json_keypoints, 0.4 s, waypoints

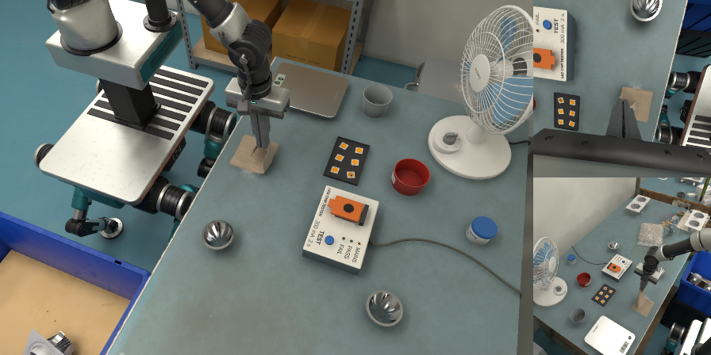R 123 515 113, 0 8 -100, -1 -100 -8, 2. Camera 702 757 890, -52 -21 -83, -37 93 -1
{"arm": {"points": [122.4, 505.9, 232.7, 122.9, 526.0, 113.9, 122.7, 504.3, 112.2]}}

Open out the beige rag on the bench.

{"arm": {"points": [75.5, 550.6, 236.0, 75.7, 560.4, 116.0, 75.7, 540.4, 116.0]}}
